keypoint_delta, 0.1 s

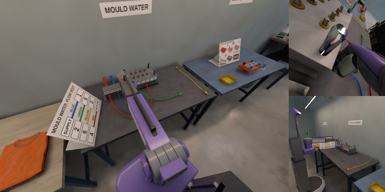R -113 745 747, -14 99 -1, 93 14 34, 11, tips 13 33 122, 23 61 123, 6 58 123, -8 29 65, -18 30 61. Base. Camera 808, 0 75 67, 100 0 0

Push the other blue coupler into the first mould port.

R494500508510501505489498497t503516494i499492498m500491496r499500498l501499504 B500500500
